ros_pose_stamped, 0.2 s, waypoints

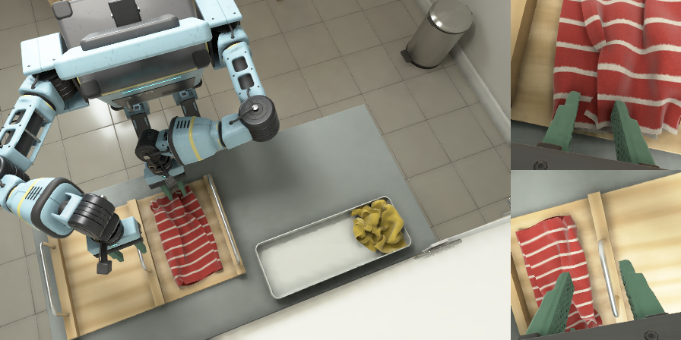R 599 -175 223, 25 7 -97, 0 -100 -7, 48. L 427 -36 44, 43 9 -90, 0 -99 -10, 33. Base. Camera 828 28 1205, -32 16 -94, 35 94 4
right_pose: {position: {x: 0.5990, y: -0.1749, z: 0.2232}, orientation: {x: -0.991, y: 0.002, z: -0.125, w: 0.036}}
right_gripper: {position: 0.0477}
left_pose: {position: {x: 0.4271, y: -0.0363, z: 0.0436}, orientation: {x: -0.974, y: 0.011, z: -0.222, w: 0.050}}
left_gripper: {position: 0.0333}
base: {forward: 0.0000, left: 0.0000, turn_left: 0.000}

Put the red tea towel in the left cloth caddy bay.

right_pose: {position: {x: 0.5986, y: -0.1745, z: 0.2220}, orientation: {x: -0.992, y: 0.002, z: -0.125, w: 0.036}}
left_pose: {position: {x: 0.4270, y: -0.0353, z: 0.0326}, orientation: {x: -0.973, y: 0.010, z: -0.224, w: 0.050}}
base: {forward: 0.0000, left: 0.0001, turn_left: 0.000}
